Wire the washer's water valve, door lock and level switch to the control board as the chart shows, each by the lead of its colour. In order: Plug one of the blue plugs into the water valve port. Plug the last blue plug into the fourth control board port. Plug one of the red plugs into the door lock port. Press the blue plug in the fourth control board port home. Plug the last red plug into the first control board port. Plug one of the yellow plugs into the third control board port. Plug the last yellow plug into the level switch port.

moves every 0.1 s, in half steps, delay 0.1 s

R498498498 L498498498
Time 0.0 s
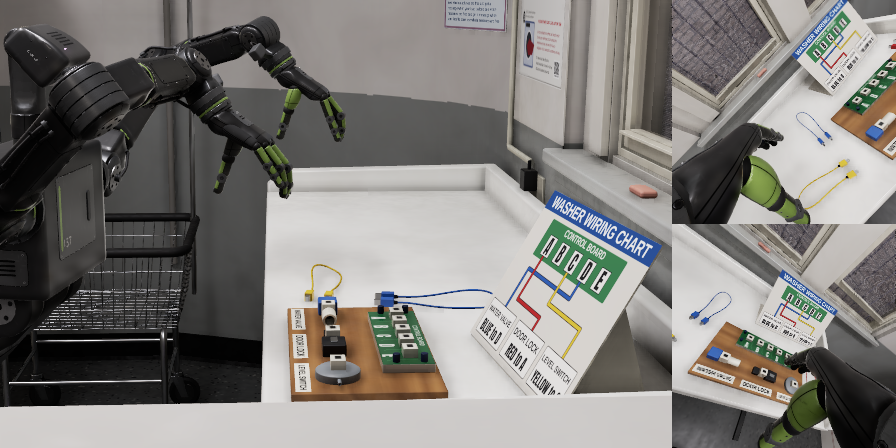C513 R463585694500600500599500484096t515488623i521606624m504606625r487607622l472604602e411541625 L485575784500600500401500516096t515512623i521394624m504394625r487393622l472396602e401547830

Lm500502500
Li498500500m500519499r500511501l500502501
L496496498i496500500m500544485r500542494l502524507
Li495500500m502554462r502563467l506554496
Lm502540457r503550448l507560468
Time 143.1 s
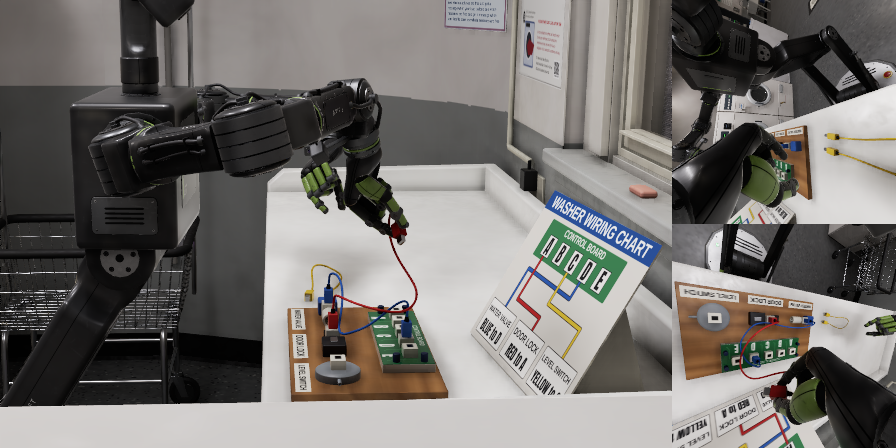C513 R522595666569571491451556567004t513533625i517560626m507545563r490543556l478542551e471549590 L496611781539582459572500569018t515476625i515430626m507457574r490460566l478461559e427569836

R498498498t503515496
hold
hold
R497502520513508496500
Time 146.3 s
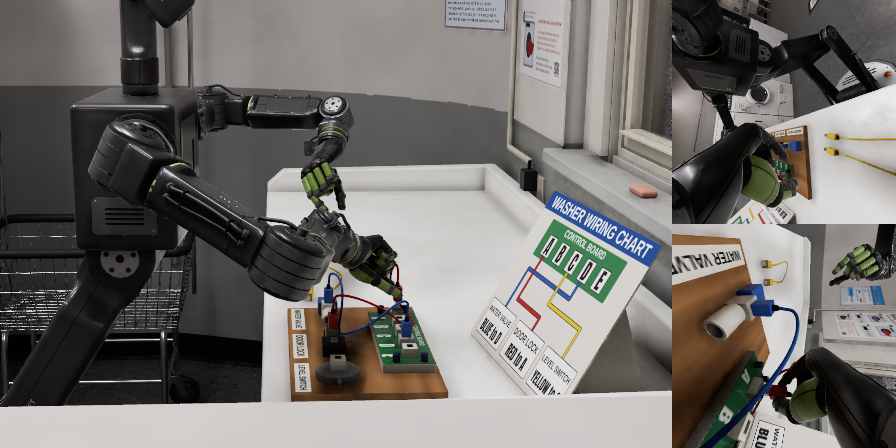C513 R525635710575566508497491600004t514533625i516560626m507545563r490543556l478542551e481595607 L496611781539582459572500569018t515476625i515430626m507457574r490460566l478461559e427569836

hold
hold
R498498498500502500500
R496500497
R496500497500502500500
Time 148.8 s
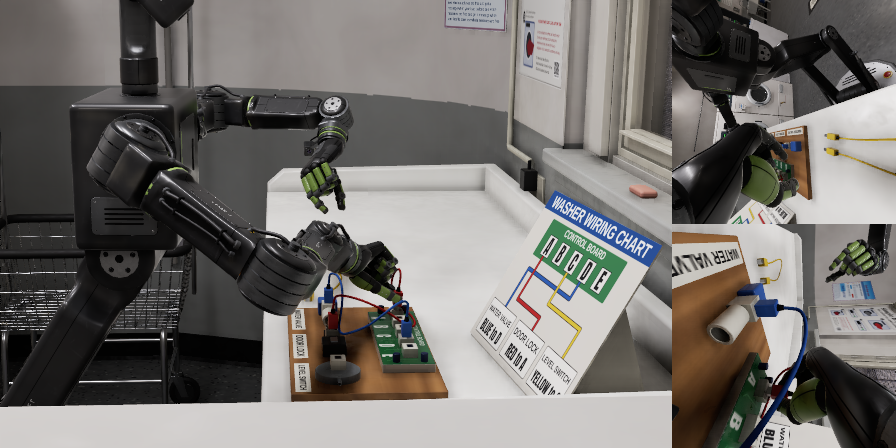C513 R525637710574566510499485599002t512535624i516561626m507545563r490543556l478542551e478600606 L496611782539582459572500569018t515476625i515430626m507457574r490460566l478461559e427569836

hold
R501504496
R501506496502500500500
R501508496
R501510496
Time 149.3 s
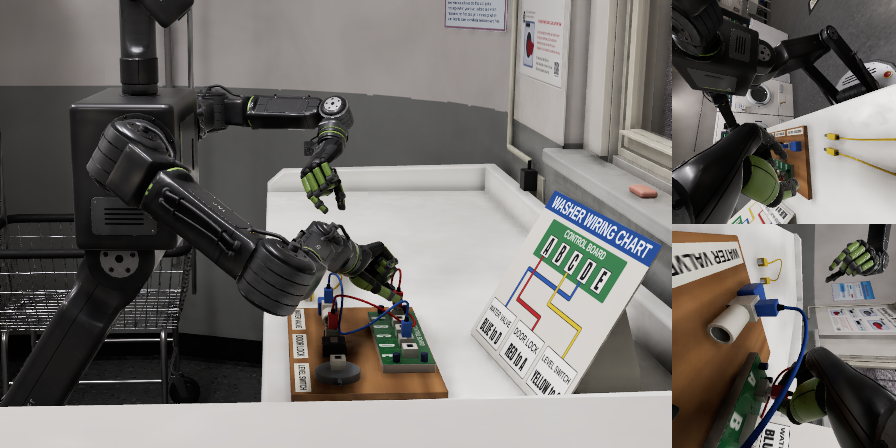C513 R525637710574566511499485599002t512535624i516561626m507545563r490543556l478542551e478600606 L496611782539582459572500569018t515476625i515430626m507457574r490460566l478461559e427569836

hold
R501508496
hold
hold
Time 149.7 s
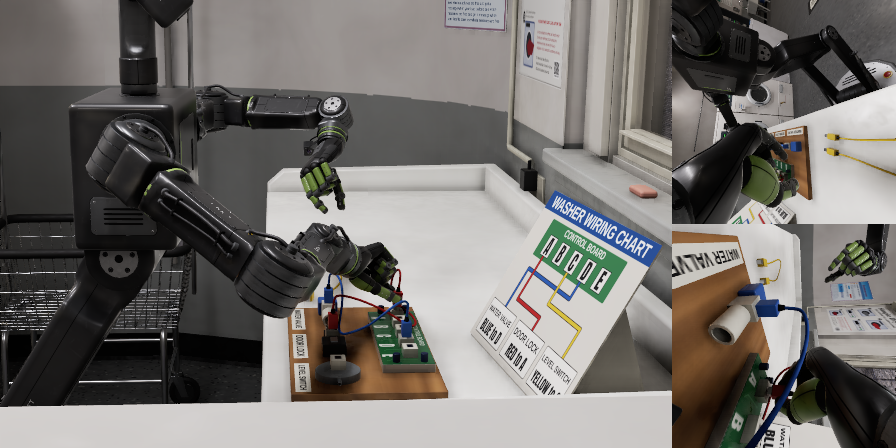C513 R525638710574566511499484599002t511535624i516561626m507545563r490543556l478542551e477601606 L496611781539582459572500569018t515476625i515430626m507457574r490460566l478461559e427569836

R501504494t507521492i504477491
R501502494t502508498i501491498
R501502494t499499500i499501500
R501500496t499496500i497502499
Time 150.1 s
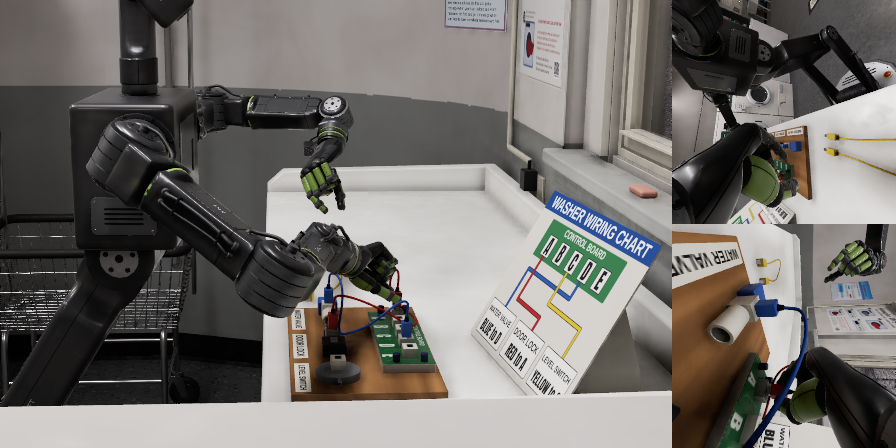C513 R525637710574566511499484599002t513536624i519562627m507545563r490543556l478542551e477600606 L496611782539582459572500569018t515476625i515430626m507457574r490460566l478461559e427569836

R501498496500502500500t500494500i499503499
Rt502488500i499508498m500500502r500499502l500499501
R498496500499498504500t503491501i499508499m500498507r500498506l501498505
R498494500499496510500i499504499m500499508r500499505l500498504
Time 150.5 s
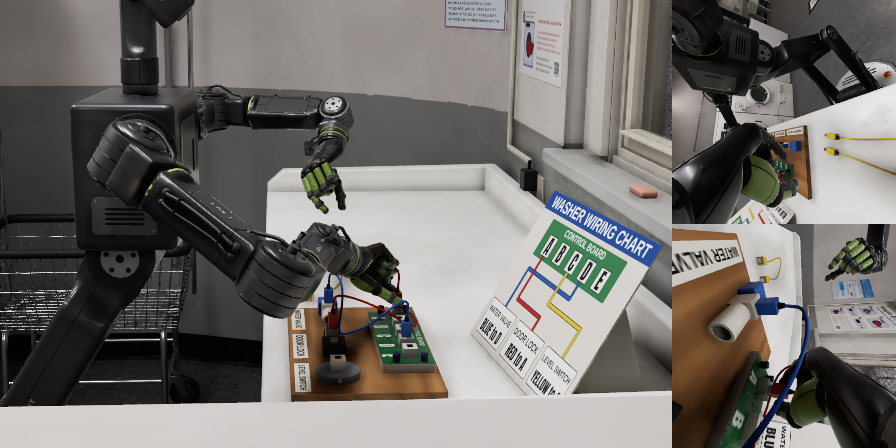C513 R525638709574566510500484599012t512529624i516567626m507545563r490542556l478542551e477601606 L497611781539582459572500569018t515476625i515430626m507457574r490460566l478461559e427569836

R500492500495496518500t502499500m500499507r500499503l500500504
R502492500493496521500i500498501m499500505r500500502l500499504
R502494500493496523500i500499501m499500502l501499504
R502494500493496523500m500501502r500500502
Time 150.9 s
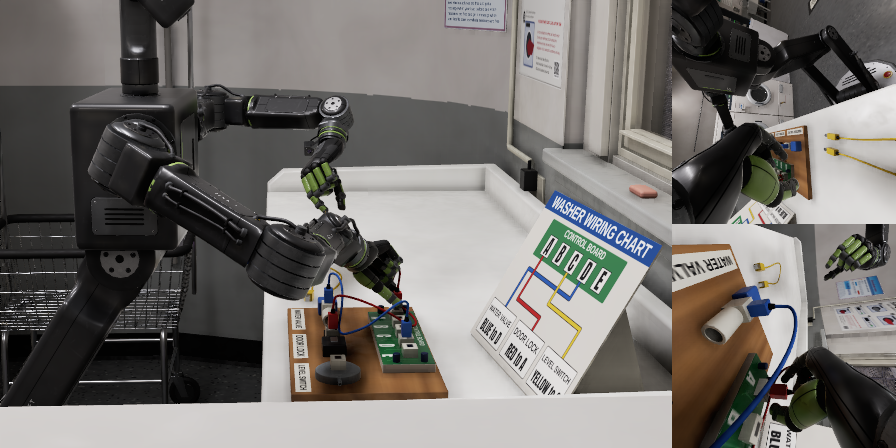C513 R525637710566575510499488599018t515524624i515571625m507543572r490541561l478540557e482593607 L496611781539582459572500569018t515476625i515430626m507457574r490460566l478461559e427569836

R502492498493496523500r500500502
R502492498492494525500r500500502l500500501
R504494501492494525500r500500503
R504492503493496523500
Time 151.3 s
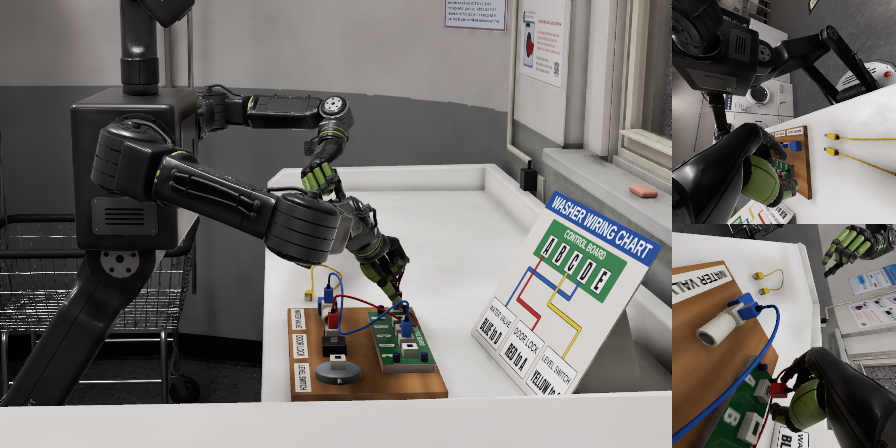C513 R526637710549587507497494600018t515524624i515571626m507544574r490541564l479539559e489579611 L496611781539582459572500569018t515476625i515430626m507457574r490460566l478461559e427569836

R502494500491496523500r499499503
R502494500493496523500e517458525
R500496500495496518500
R498496500496498512500
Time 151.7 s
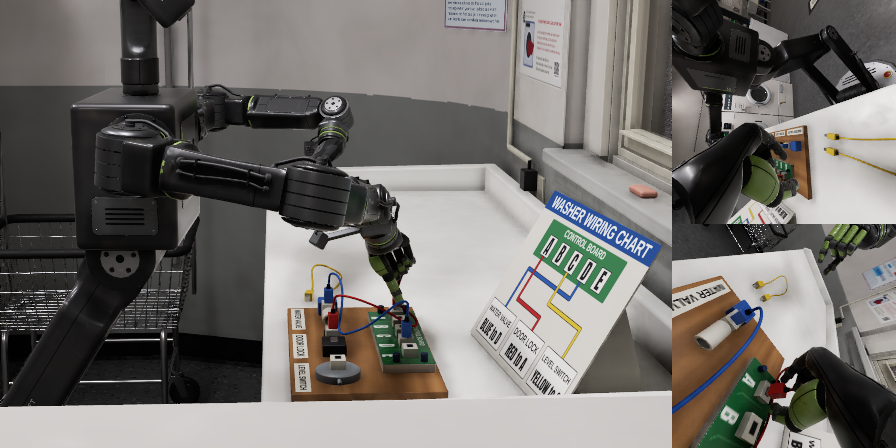C513 R526636710536593503494499600018t515524624i515571626m507544574r490540567l479539560e491572615 L496611782539582459572500569018t515476625i515430626m507457574r490460566l478461559e427569836

Rr500501499
R498498498500500502500
Rm499499500
hold
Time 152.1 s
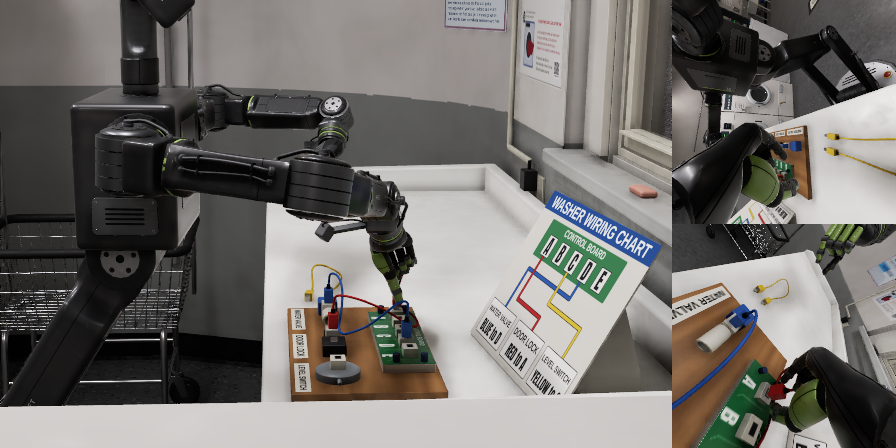C513 R526636711531595502493500600018t515524624i515571626m507544574r490540567l479539560e492570616 L496611781539582459572500569018t515476625i515430626m507457574r490460566l478461559e427569836

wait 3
Ri500497499
R496500497t500504500i500493499m500501500
Ri500494500
Rt500504500
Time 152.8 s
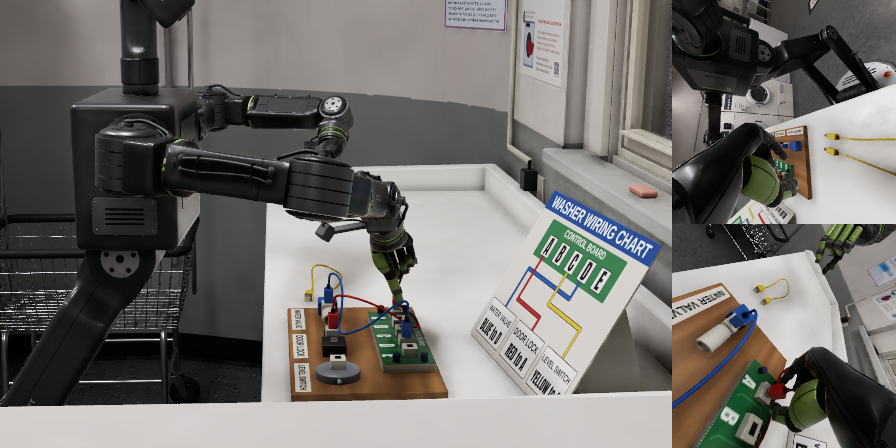C513 R526636710531595502494500600015t515525624i515567625m506543574r490540567l479539560e492570616 L496611781539582459572500569018t515476625i515430626m507457574r490460566l478461559e427569836

Rt500504500i500496500
Ri500500499
Rt500504500m500500501
Rt500504500
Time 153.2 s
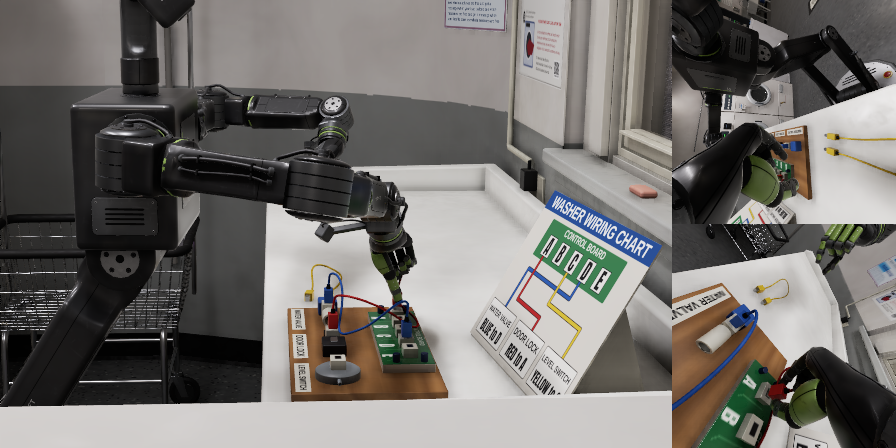C513 R526636710531595502493500600009t515530624i515564626m506544574r490540567l479539560e492570616 L496611782539582459572500569018t515476625i515430626m507457574r490460566l478461559e427569836

Rt500504500i500501500
Rt500504500i500502500
Rt500504500
R496500499t500505498i500495499r500500499
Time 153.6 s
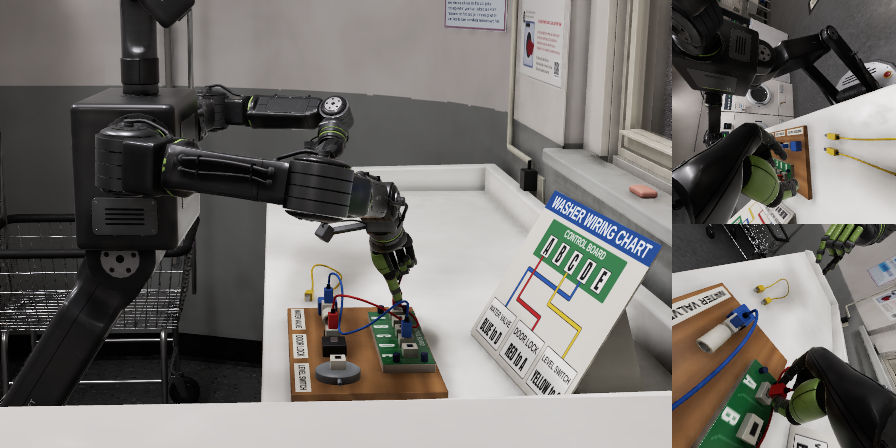C513 R526636710531595502494500600006t515534624i515566625m506544574r490540567l479539560e492570616 L496611781539582459572500569018t515476625i515430626m507457574r490460566l478461559e427569836

R496502497t502518493i503481494m500500497r500500497l500500498
R498504498t504529486i505470488l501500497
R498506498t504532485i505469486m500500497r500500497
R496506497t504531485m500500497r500500497l501501497
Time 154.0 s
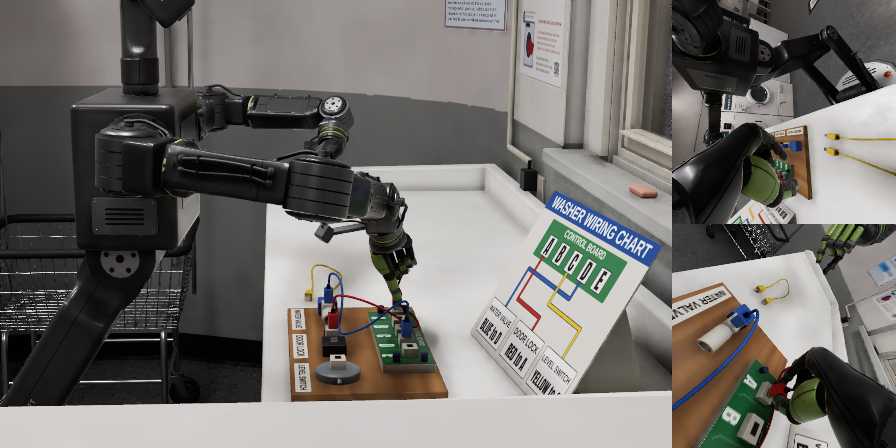C513 R526637710531595502494500600002t515536624i516563624m506544572r490540565l479539558e492571616 L496611781539582459572500569018t515476625i515430626m507457574r490460566l478461559e427569836

R497508495m500500497r500500497
R499510496m500500497r500500497l500500498
R499512496m500500497r500500497l500500498
R497514495
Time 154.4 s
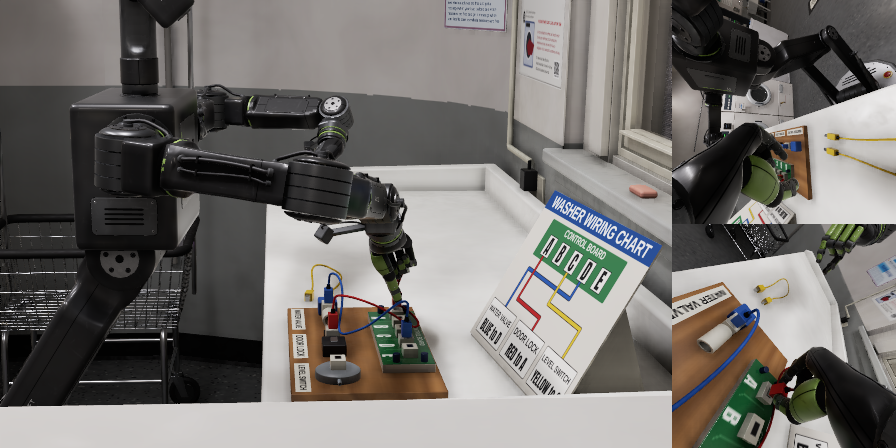C513 R526637710531595502494500600002t515537623i517563624m506544568r490540561l479540555e492571616 L496611781539582459572500569018t515476625i515430626m507457574r490460566l478461559e427569836

R497518495t504531485m500500497r500501497l500501498
R497518495
R497520495m500500497r500501497l500501498
hold
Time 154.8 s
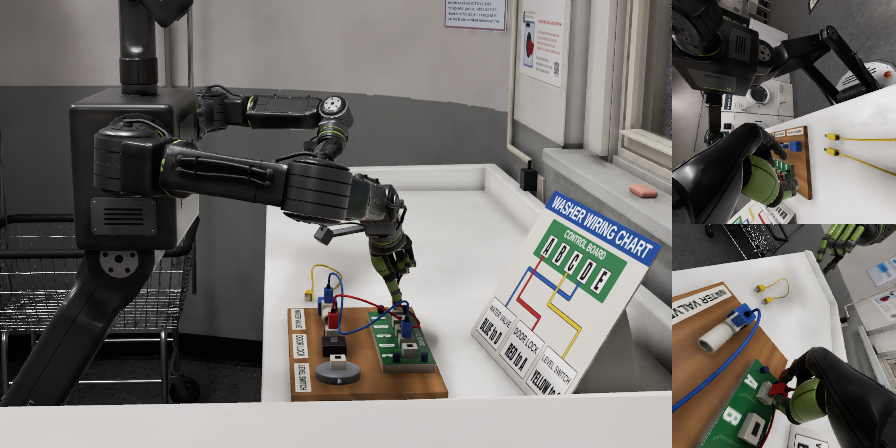C513 R526637710532595503494499600002t515537623i516563624m506544565r490541558l478541553e492571616 L496611781539582459572500569018t515476625i515430626m507457574r490460566l478461559e427569836

hold
R499514496m500501499r500501499l500501499
R499510496
R499510496504500503500
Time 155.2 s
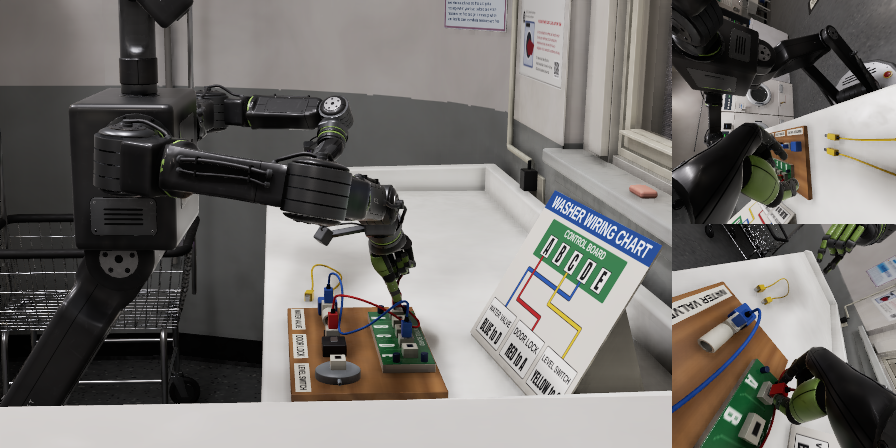C513 R526637710531595503494499600002t515537623i516563624m506545563r490542557l478542551e492571616 L496611781539582459572500569018t515476625i515430626m507457574r490460566l478461559e427569836

R497508492510500501500
R497510492510500499500
R497512492508500499500
R497514493506500501500
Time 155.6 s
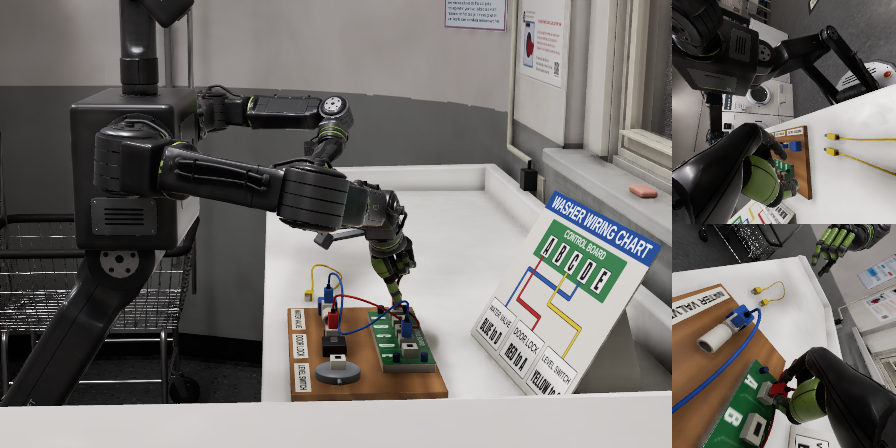C513 R526637710532595508494493600002t515537623i517563624m506545562r490543556l478542551e490573613 L496611781539582459572500569018t515476625i515430626m507457574r490460566l478461559e427569836

R497516493
R499516496
R499518496
R499520496
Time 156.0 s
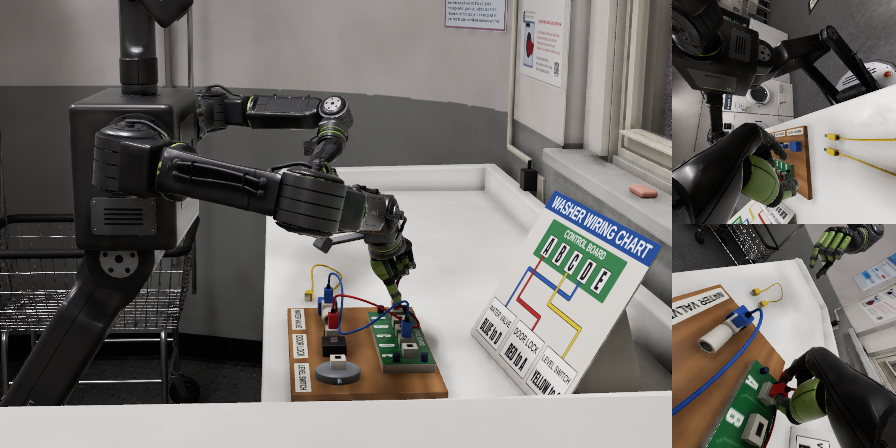C513 R525638710532594511494491599002t514537623i517563624m506545562r490543556l478542551e490574612 L496611781539582459572500569018t515476625i515430626m507457574r490460566l478461559e427569836

hold
R499514496
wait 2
R499516496
R499518496
R499520494
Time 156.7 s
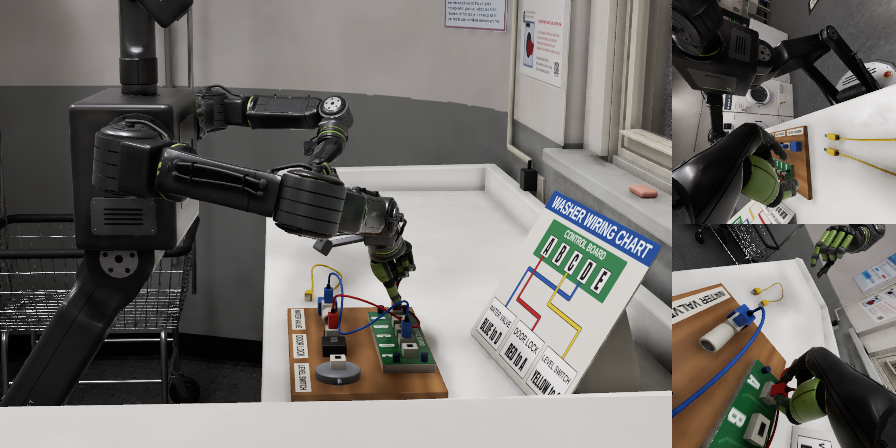C513 R525638709532594511494490599002t514537623i517563624m506545562r490543556l478542551e490575612 L496610781539582459572500569018t515476625i515430626m507457574r490460566l478461559e427569836

R497522493
L500498498
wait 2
R499516494
R499512494
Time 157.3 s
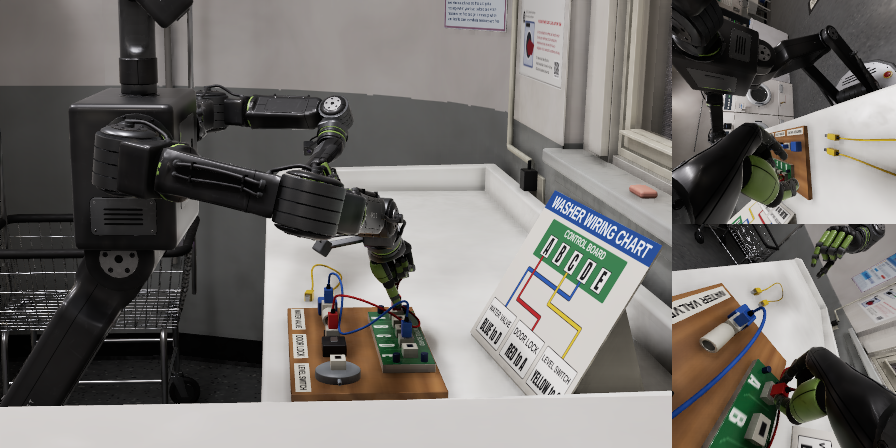C513 R525639709532594511494490599002t514537623i516563624m506545562r490543556l478542551e489575611 L496610781539582459572500569018t515476625i515430626m507457574r490460566l478461559e427569836

R501508496
R501502496
R501502496
R501500496
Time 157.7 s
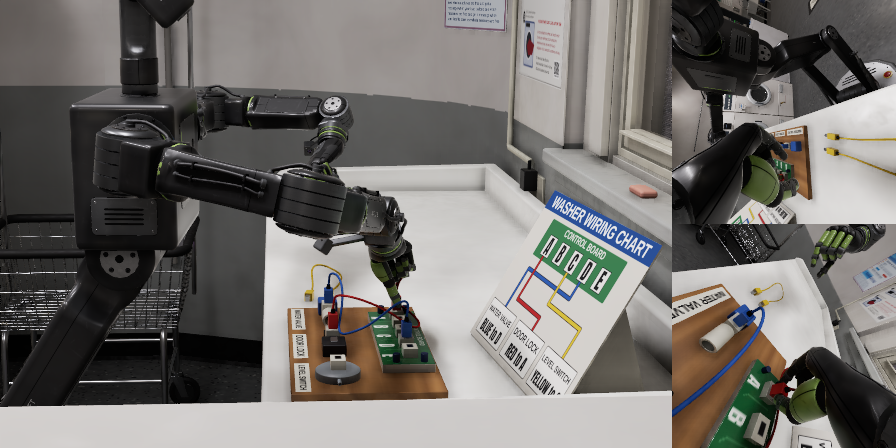C513 R525638709531594511494491599002t514537623i517563625m506545562r490543556l478542551e489575612 L496611781539582459572500569018t515476625i515430626m507457574r490460566l478461559e427569836

R501498496
R500498498
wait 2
Rt504528487i504472488m500500501l500499501
R500500498t502513495i501485495m500499505r500500503l501498502
Rt501495500i499500500m500499506r500497505l501499505
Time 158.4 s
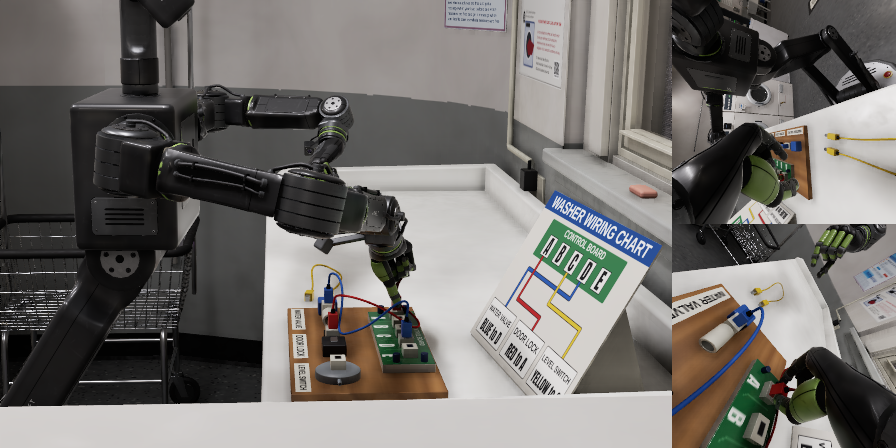C513 R525638709531595510494491599002t515537624i516563625m506545562r490543556l478542551e490575612 L496610781539582459572500569018t515476625i515430626m507457574r490460566l478461559e427569836

Rt501488501i500506501m500499506r500498505l501499505
Rt501487501i500507501m500500505
Rt500491501i500506501m500500504r500500502
R494492497t500497500i500502500m500500505r500500502l500500502
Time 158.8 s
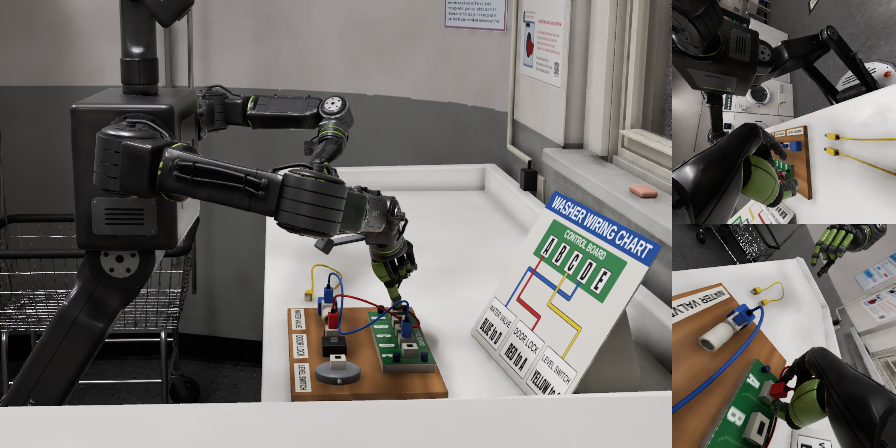C513 R526638709531595510494491599014t515527624i515568625m506543569r490541562l479540556e490575612 L496611781539582459572500569018t515476625i515430626m507457574r490460566l478461559e427569836

R488482496i500499500m500501506r500500502e500484498
R484470496t500501500m500501506r500500502l500500502
R482464495m500501505r500500502
R481462495498500500500m499500500
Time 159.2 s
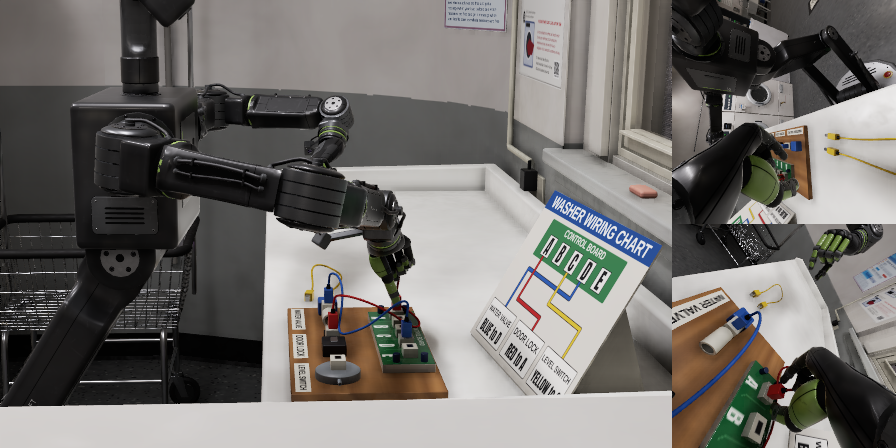C513 R524635709531594510494491599018t515524624i516570626m506544576r490540564l479540558e489572611 L496610781539582459572500569018t515476625i515430626m507457574r490460566l478461559e427568836

R481458495499500496500m500500498l500499501
R479456493497500493500
R480456487495500491500m500500498
R480458483496500489500
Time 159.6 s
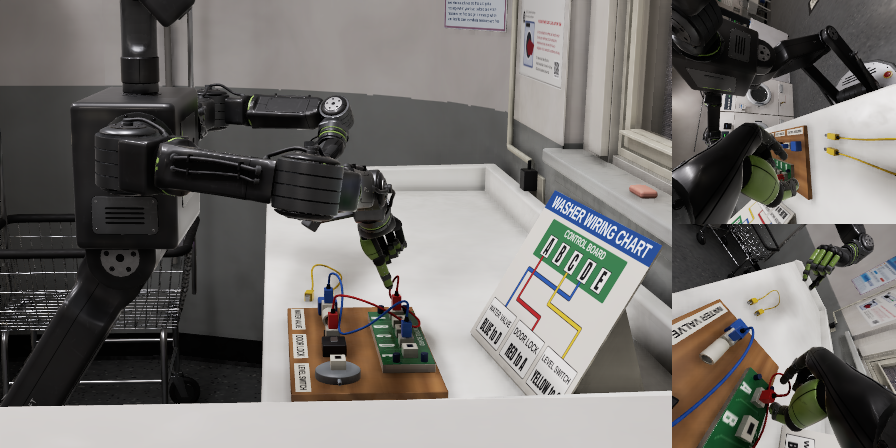C513 R521627708534594509494493600017t515524625i516569626m506544576r490540566l478539560e488567608 L496611781539582459572500569018t515476625i515430626m507457574r490460566l478461559e427568836

R483460479496500489500
R487462476496500489500
R494464471496500489500
R497468465496500489500e481474477
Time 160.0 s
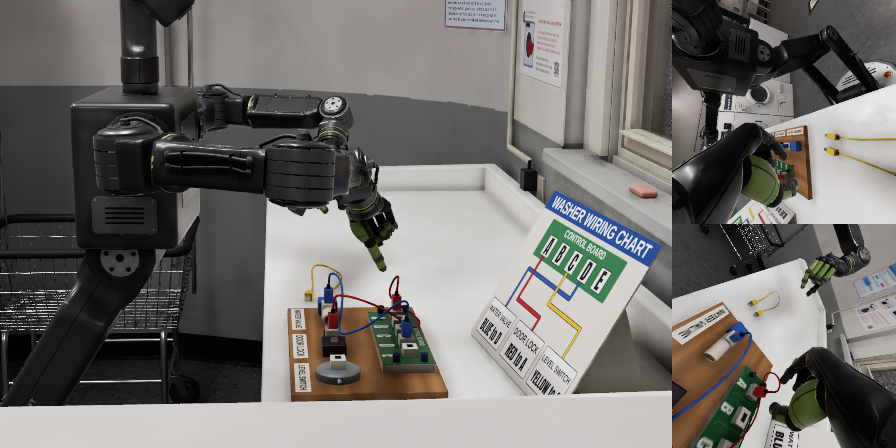C513 R518617703542591505493497600017t515524625i516569626m506544574r490540566l478539560e485561603 L496611781539582459572500569018t515476625i515430626m507457574r490460566l478461559e427568836

R499474465497500492500
R498482471497500495500
R499486480498500498500
hold
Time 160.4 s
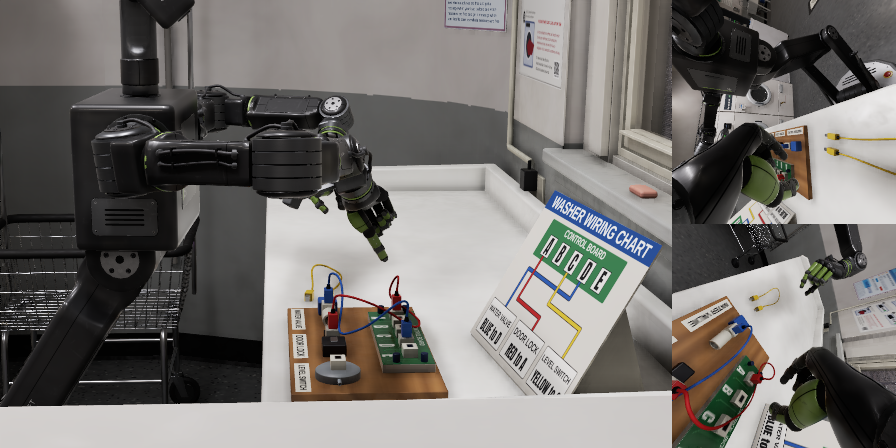C513 R518613697547588503493500600017t515524625i516569626m506544574r490540566l478539560e482558599 L496610781539582459572500569018t515476625i515430626m507457574r490460566l478461559e427569836

hold
hold
hold
L496500497502498502500
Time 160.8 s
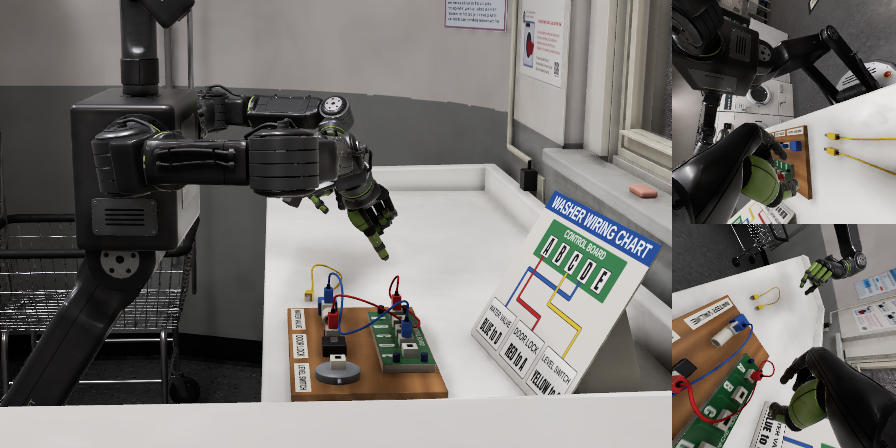C513 R518612696547588503494500600017t515524625i516569626m506544574r490540566l478539560e481558598 L497611781539582459572500569018t515476625i515430626m507457574r490460566l478461559e427569836

L497504495501494504500
L499508492503488508500
L499512492504484513500
L498516490506480517500
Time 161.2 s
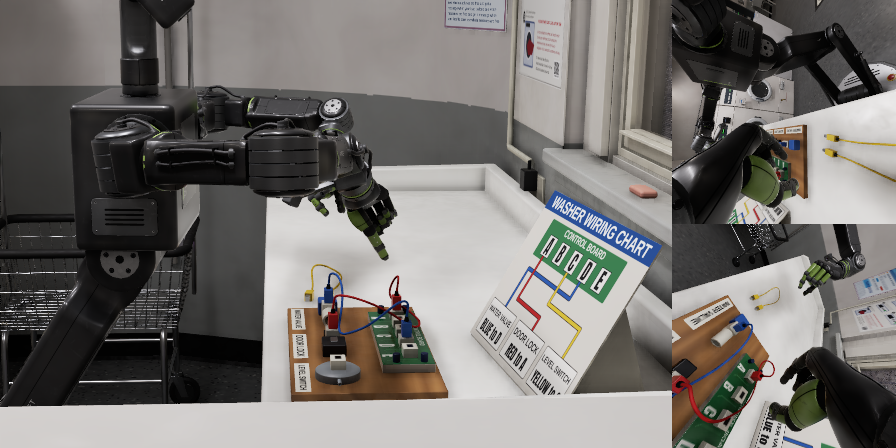C513 R518612696547588503494500600017t515524625i516569626m506544574r490540566l478539560e481558598 L497612781538585463568502573018t515476625i515430626m507457574r490460566l478461559e427569836

L498520488505474519500e500516498
R498498498 L498522486505468523500
L496524483504464525500e498524498
L497524481504460527500e496528497
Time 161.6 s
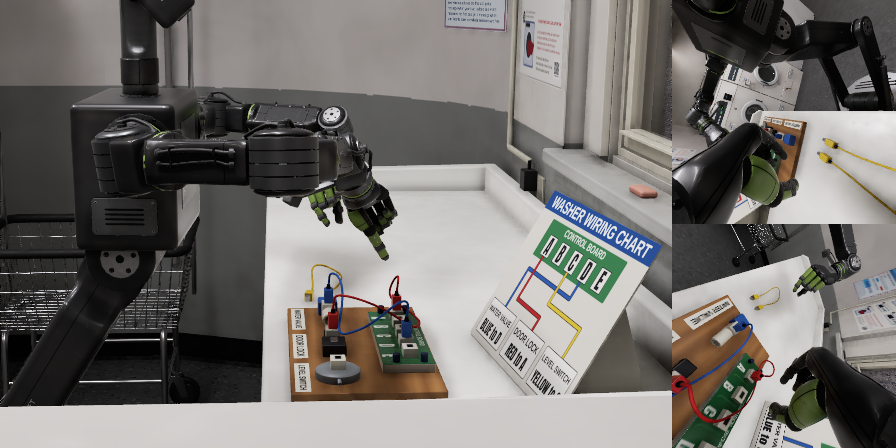C513 R518612696547588503494500600017t515524625i516569626m506544574r490540566l478539560e481558598 L496618779530591473550509586018t515476625i515430626m507457574r490460566l478461559e428572836

L495526481504456529500e497530495
L495524481502454531500e492528497
L495524479499450532500e492528497
L495522477497446534500e488530496
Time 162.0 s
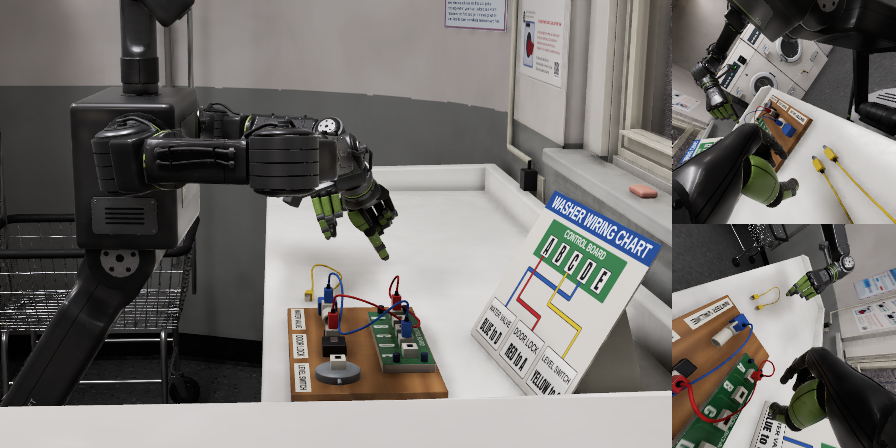C513 R518612696547588503494500600017t515524625i516569626m506544574r490540566l478539560e481558598 L495624776516597482517515597018t515476625i515430626m507457574r490460566l478461559e426578835

L495518479497444534500e485530494
L495518479493442533500e481528493
L497516479491440535500e477526495
L496514483489440535500e475526494
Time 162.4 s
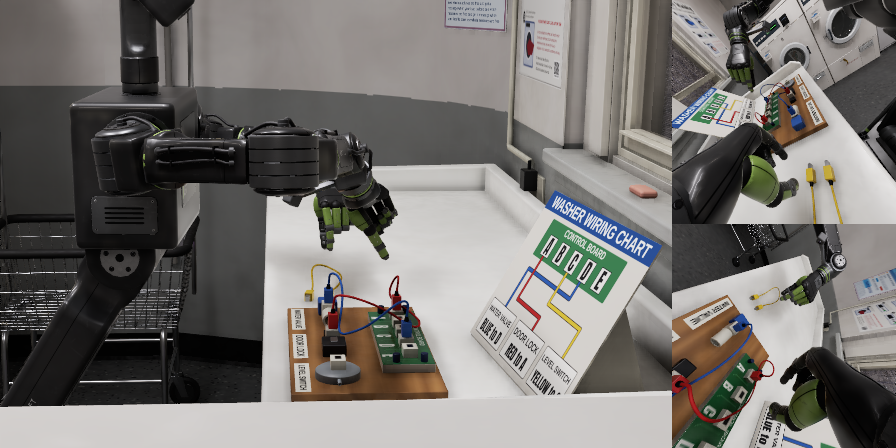C513 R518612696547588503494500600017t515524625i516569626m506544574r490540566l478539560e481558598 L494629771498598481472517594018t515476625i515430626m507457574r490460566l478461559e423584834

L498508486487442532500e471524494
L498506488483442530500
L499502490484444528500e469518493
L501502492484446526500
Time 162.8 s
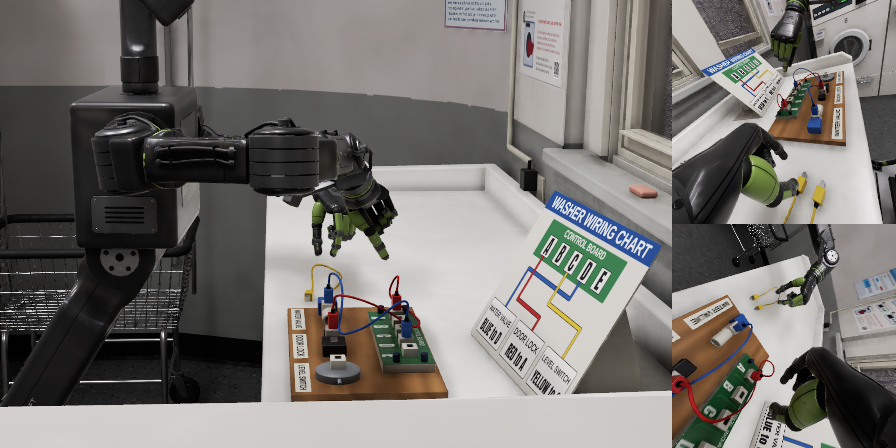C513 R518612696547588503494500600017t515524625i516569626m506544574r490540566l478539560e481558598 L494631768486593467431515571018t515476625i515430626m507457574r490460566l478461559e417589833

L503498496482450524500
L502498498483454522500
L502498500483460520500e474506496
L502496502484464516500
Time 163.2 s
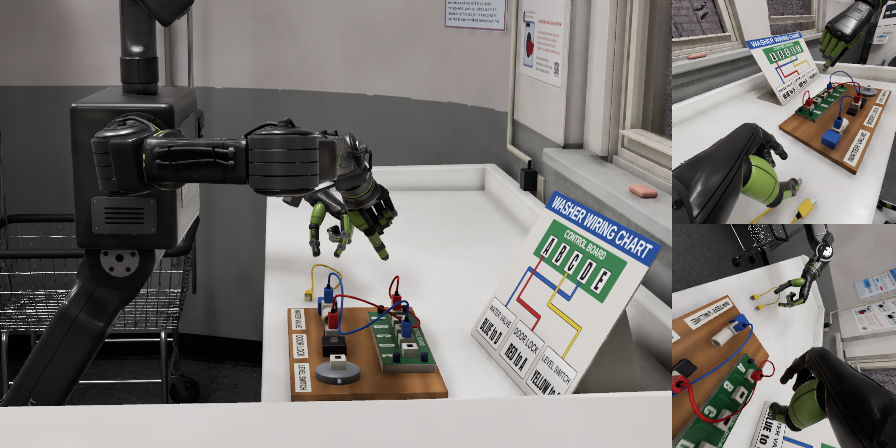C513 R518612696547588503494500600017t515524625i516569626m506544574r490540566l478539560e481558598 L494631767485585450409508540018t515476625i515430626m507457574r490460566l478461559e411593831

L502494502486468514500e478502497
L500494502488474510500
L500496502491480509500
L500496502493486505500e490496499
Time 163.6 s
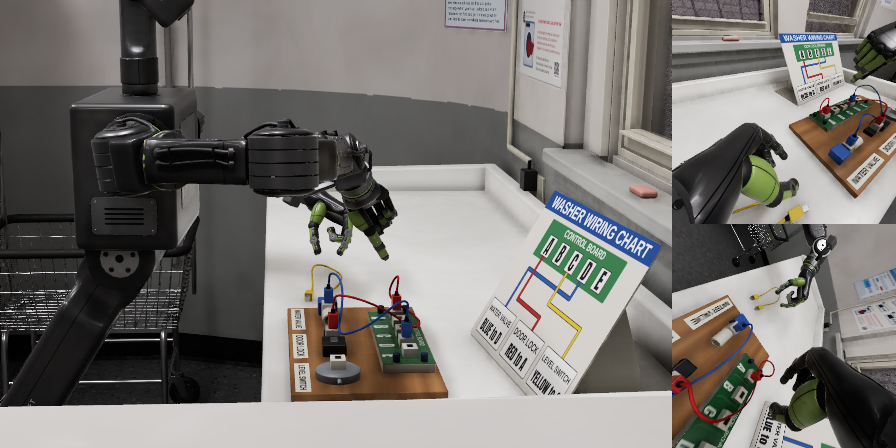C513 R518612696547588503494500600017t515524625i516569626m506544574r490540566l478539560e481558598 L495630768490578439402502518018t515476625i515430626m507457574r490460566l478461559e406594830

L500496502497492504500
hold
hold
hold
L498510498t500497500i500503500
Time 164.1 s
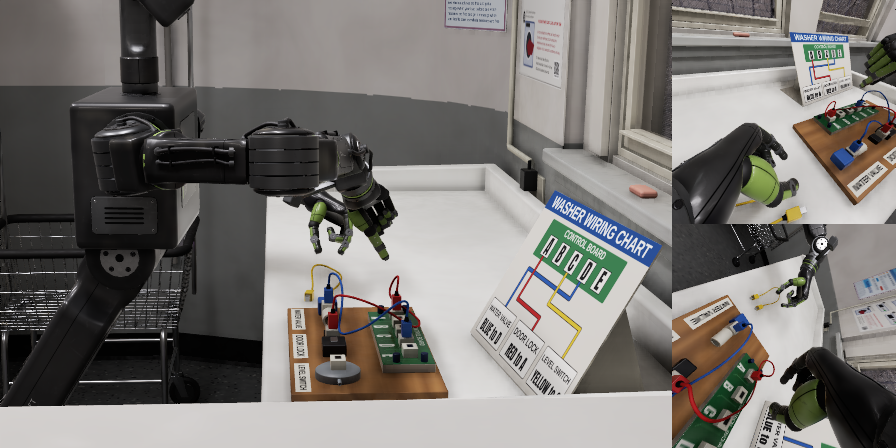C513 R518612696547588503494500600017t515524625i516569626m506544574r490540566l478539560e481558598 L495630768491577436401499513018t515476625i515430626m507457574r490460566l478461559e405593830

L498526498t500493499i501507499m500500498r500500499l501500499
L498542498t500497499i500503499m499500500r500501500l501500500
L498554498t500501500i500499500
L498560500m500500501r500500501
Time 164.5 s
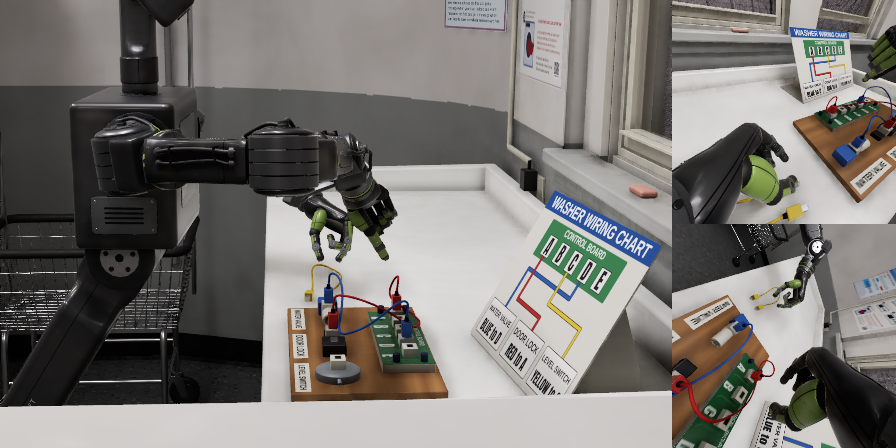C513 R518612696547588503494500600017t515524625i516569626m506544574r490540566l478539560e481558598 L495635768491577436401499513010t515471624i516435625m506457573r490460565l479461559e405594830

L498558500
L498544498
L498526498
L498510498
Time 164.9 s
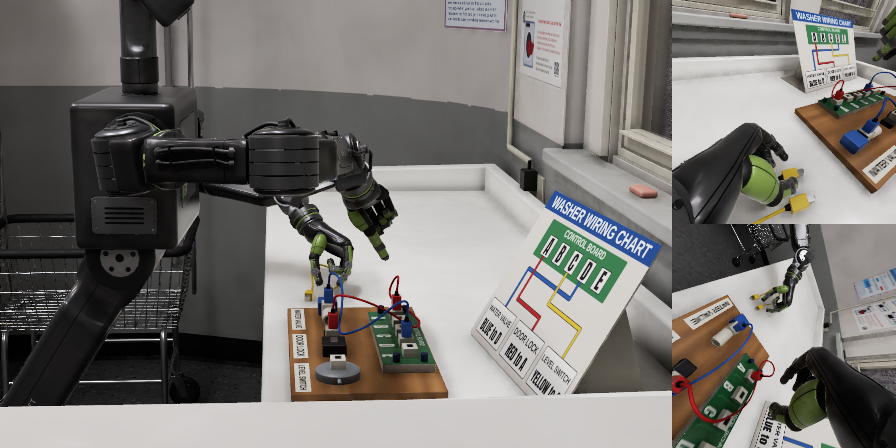C513 R518612696547588503494500600017t515524625i516569626m506544574r490540566l478539560e481558598 L495647768491576436401499514014t515474624i516433625m506457574r490460566l479461559e405599828

hold
hold
hold
L498504500t500497500i500502500r500500499
L496512497500498498500t500491498i500508498m500500498r500500498l500500499
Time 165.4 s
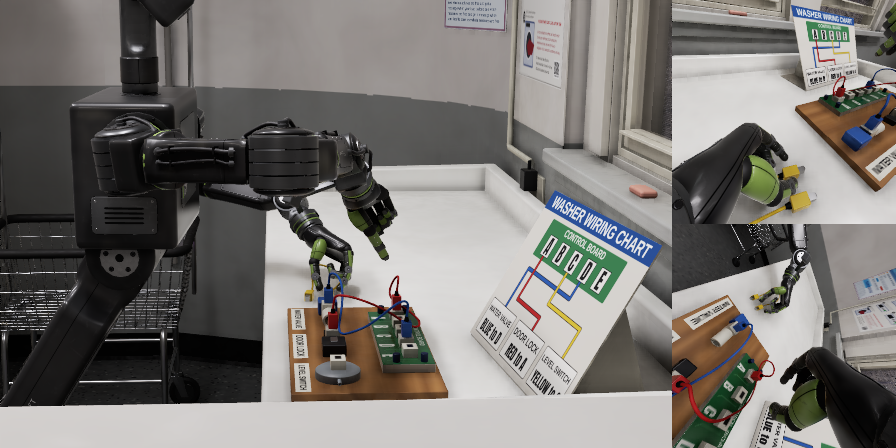C513 R518612696547588503494500600017t515524625i516569626m506544574r490540566l478539560e481558598 L495649768491577436401500513014t515474624i516433625m506457574r490460566l479461559e405600827

L496516497t500496499i500503499m500499500r500500499l500501500
L496514497t500502500i500499500m500500501r500500501
L498508498500500500500i499496501r500500501l500500501
L498504498i499498501
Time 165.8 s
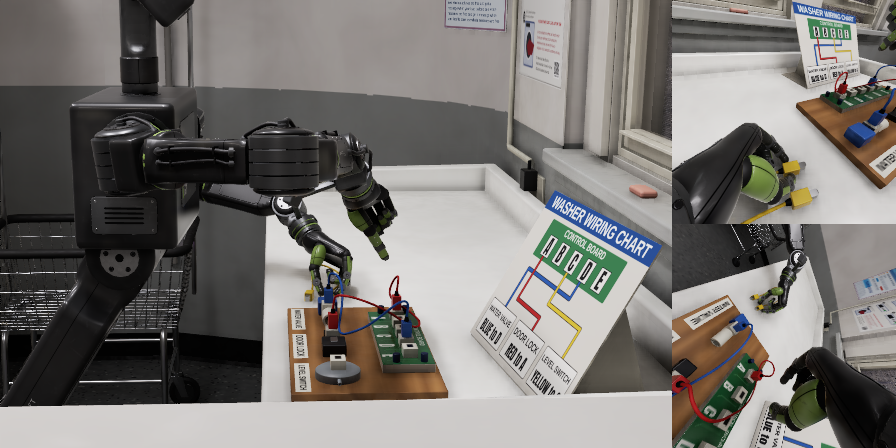C513 R518612696547588503494500600017t515524625i516569626m506544574r490540566l478539560e481558598 L495652768492577436401500512008t515469623i516436624m506456574r490460565l479461559e405601826

L498502498
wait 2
Lt499500501
L498500498
hold
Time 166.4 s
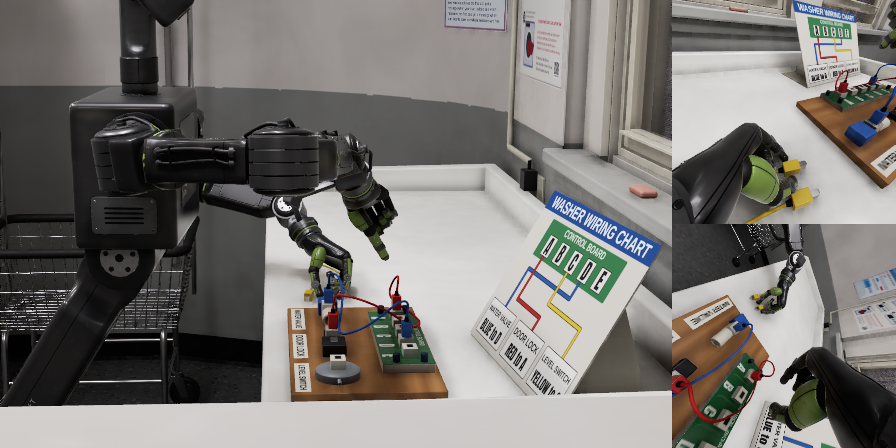C513 R518612696547588503494500600017t515524625i516569626m506544574r490540566l478539560e481558598 L495653768492576436401500512012t515472624i515434625m506457575r490460566l479461560e405602826

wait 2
Lt499494500i501505500
hold
Lt499493499i500505500
Lt499493499i500505500
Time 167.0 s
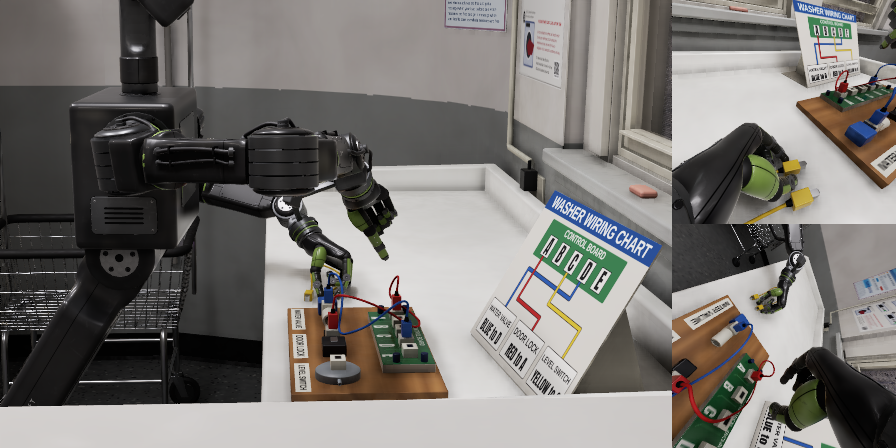C513 R518612696547588503494500600017t515524625i516569626m506544574r490540566l478539560e481558598 L495653768492576436401500513007t516469625i516438626m506457575r490460566l479461560e405602826

Lt499497499i500502499
Lt500489496i502510496m500500498r500500499l500500499
Lt501480492i504519492m500500497r500500497l500500497
Lt501474489i504524489m500500497
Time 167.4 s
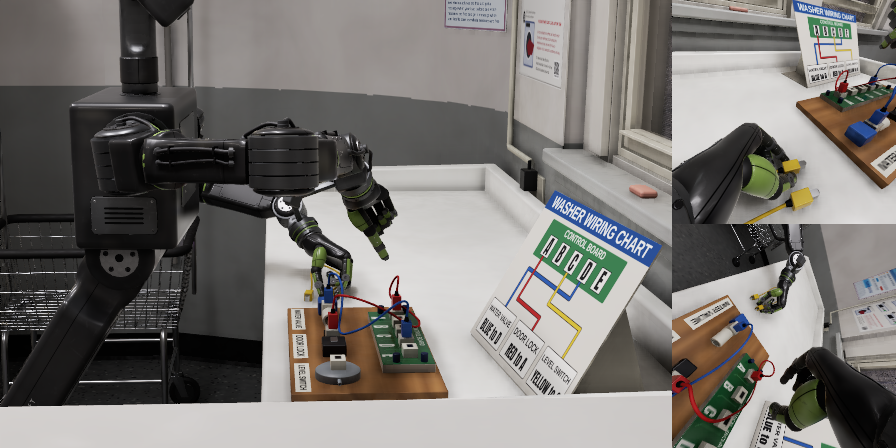C513 R518612696547588503494500600017t515524625i516569626m506544574r490540566l478539560e481558598 L495653768492576436401500513004t516466625i516439625m506457574r490460566l479461559e405602826

Lt500482494i502517494m500500497r500500497l501500497
Lt500490497i499511496m500500497r500500497
Lt500487496i498514495m500500497r500500497l501499498
Lt500489497i500512496m500500497r500500497l500500498
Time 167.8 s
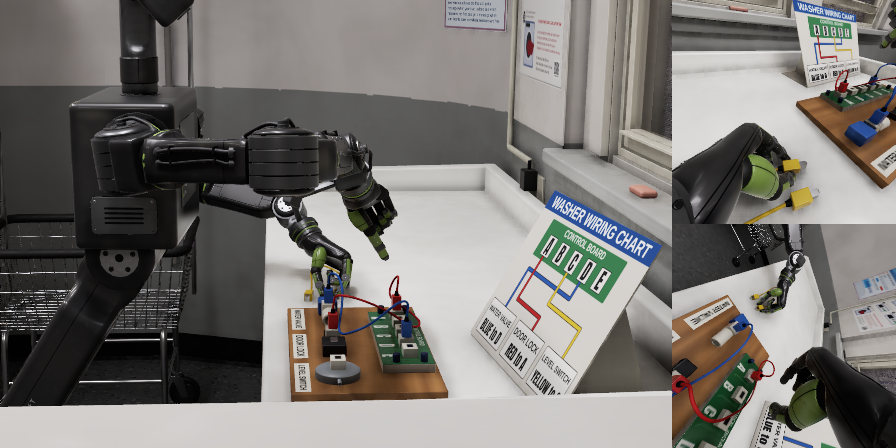C513 R518612696547588503494500600017t515524625i516569626m506544574r490540566l478539560e481558598 L495653768492576436401500512002t516465624i517439625m507457570r490460562l479461556e405602826

Li502513496m500500497r500500497l500500498
R498498498 L498498498t501484494i503516494m500500497l500500498
R503496494502502498500 L498486498t501481493i503519493m500500497r500499498l500499498
R508494487503506496500 L499470496t501483494i503517494m500500497
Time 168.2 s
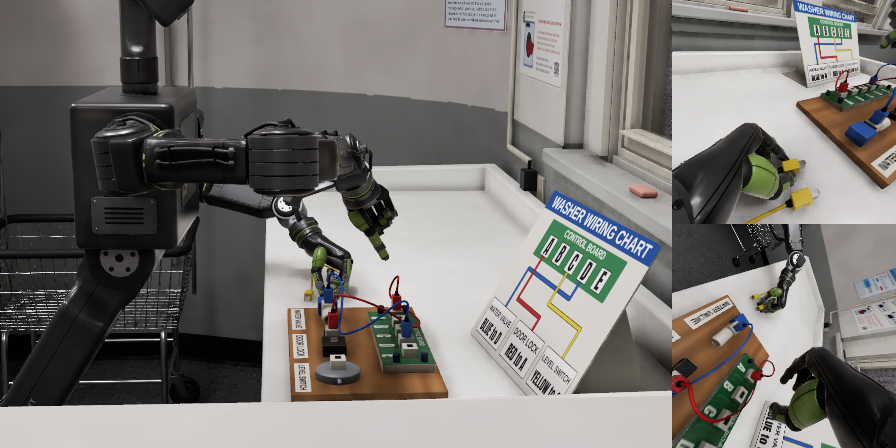C513 R518612696547588503493500600017t515524625i516569626m506544574r490540566l478539560e481558598 L495653768492576436401500512003t516465624i516440625m507456566r491460559l479460553e405602826

R515492480505508493500 L499450494499506496500t501490497i502511497m500499498r499499498l500499499
R520490475507512491500 L499438492498512490500m500499498r499499499l500499499
R520492471510514489500 L498436488496518483500i501512496m500499499
R521492469510516489500 L498438486495524479500r500498499l500499499
